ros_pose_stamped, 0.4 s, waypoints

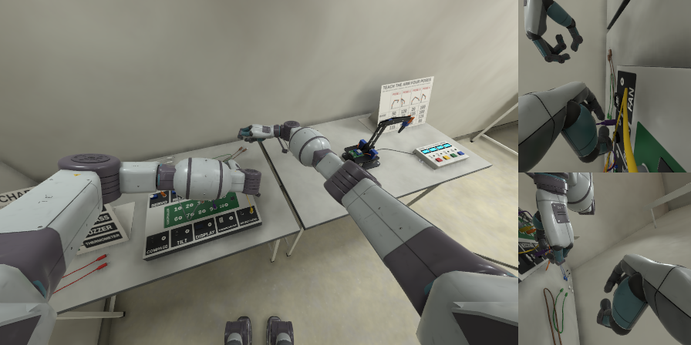R 841 86 150, 27 78 -57, -32 63 71, 5, tips 24 40 133, 27 77 136, 9 54 93. L 649 197 77, 7 81 -58, -100 4 -7, 5, tips 24 -40 133, 26 -77 135, 9 -54 92. Base. Head 0 51. Camera 134 0 740, 63 0 -78, 0 -100 0
right_pose: {position: {x: 0.8414, y: 0.0863, z: 0.1504}, orientation: {x: -0.086, y: 0.881, z: 0.423, w: 0.196}}
right_gripper: {position: 0.0051}
right_thumb: {thumb_x: 0.0237, thumb_y: 0.0401, thumb_z: 0.1332}
right_index: {index_x: 0.0265, index_y: 0.0773, index_z: 0.1356}
right_middle: {middle_x: 0.0089, middle_y: 0.0539, middle_z: 0.0931}
left_pose: {position: {x: 0.6490, y: 0.1971, z: 0.0769}, orientation: {x: -0.629, y: 0.629, z: 0.294, w: 0.350}}
left_gripper: {position: 0.0052}
left_thumb: {thumb_x: 0.0243, thumb_y: -0.0399, thumb_z: 0.1331}
left_index: {index_x: 0.0263, index_y: -0.0768, index_z: 0.1352}
left_middle: {middle_x: 0.0089, middle_y: -0.0542, middle_z: 0.0925}
base: {forward: 0.0000, left: 0.0000, turn_left: 0.000}
head: {pan: 0.000, tilt: 0.888}

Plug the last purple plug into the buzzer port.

right_pose: {position: {x: 0.8413, y: 0.0863, z: 0.1501}, orientation: {x: -0.085, y: 0.881, z: 0.423, w: 0.196}}
right_index: {index_x: 0.0265, index_y: 0.0772, index_z: 0.1356}
right_middle: {middle_x: 0.0089, middle_y: 0.0539, middle_z: 0.0923}
left_pose: {position: {x: 0.6489, y: 0.1970, z: 0.0766}, orientation: {x: -0.629, y: 0.630, z: 0.294, w: 0.350}}
left_gripper: {position: 0.0000}
left_thumb: {thumb_x: 0.0243, thumb_y: -0.0447, thumb_z: 0.1331}
left_index: {index_x: 0.0274, index_y: -0.0685, index_z: 0.1353}
left_middle: {middle_x: 0.0089, middle_y: -0.0545, middle_z: 0.0918}
base: {forward: -0.0001, left: 0.0001, turn_left: 0.000}
head: {pan: -0.001, tilt: 0.885}
